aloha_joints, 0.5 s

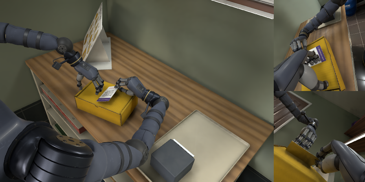R joints 41 11 -16 46 123 -84 -100, 603 -42 992, 8 92 -39, -4 40 92, 0, tips 15 41 123, 23 52 125, 7 51 125, -10 43 56, -22 42 51. L joints 98 36 -109 99 107 -44 -23, 511 57 1004, -2 7 -100, -21 98 7, 65, tips 15 -7 124, 21 -87 125, 4 -87 125, -12 -88 122, -27 -89 109. Torso joints 752. Base. Camera -72 -450 1653, 69 31 -66, 44 -90 3
[1.710, 0.627, -1.902, 1.730, 1.873, -0.763, -0.405, 0.68, 0.015, -0.007, 0.124, 0.021, -0.087, 0.125, 0.004, -0.087, 0.125, -0.012, -0.088, 0.122, -0.027, -0.089, 0.109, 0.716, 0.184, -0.287, 0.809, 2.146, -1.474, -1.751, 0.00, 0.015, 0.041, 0.123, 0.023, 0.052, 0.125, 0.007, 0.051, 0.125, -0.010, 0.043, 0.056, -0.022, 0.042, 0.051, 0.752, 0.000, 0.000, 0.000]

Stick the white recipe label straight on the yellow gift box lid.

[1.697, 0.615, -1.907, 1.726, 1.858, -0.749, -0.396, 0.68, 0.015, -0.006, 0.124, 0.021, -0.087, 0.125, 0.004, -0.087, 0.125, -0.012, -0.088, 0.122, -0.027, -0.089, 0.109, 0.708, 0.184, -0.284, 0.820, 2.144, -1.463, -1.751, 0.00, 0.017, 0.054, 0.118, 0.022, 0.044, 0.122, 0.006, 0.044, 0.121, -0.010, 0.043, 0.055, -0.022, 0.042, 0.051, 0.752, 0.000, 0.000, 0.000]
